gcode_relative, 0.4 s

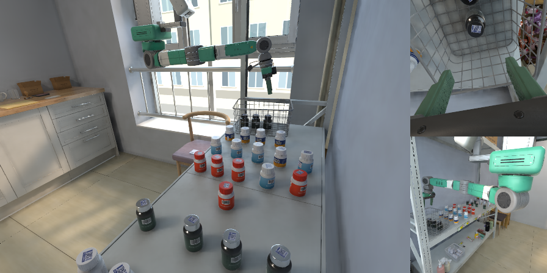R 725 -4 221, 21 3 -98, -17 99 0, 70. Base. Camera 915 -1123 457, -43 81 -40, 89 44 -6

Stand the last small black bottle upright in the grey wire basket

M2
